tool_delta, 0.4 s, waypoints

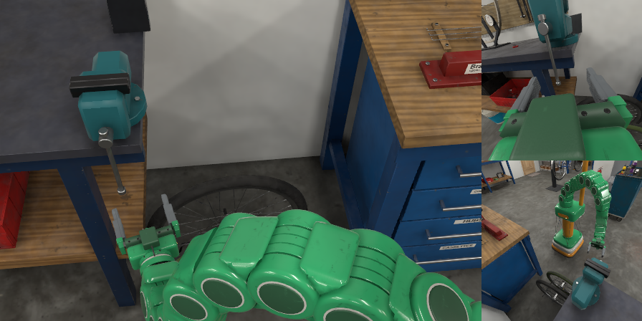R -219 960 633, -33 0 94, 94 -1 33, 94. Camera 1826, -1 78 62, 100 1 0

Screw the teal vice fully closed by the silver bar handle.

done
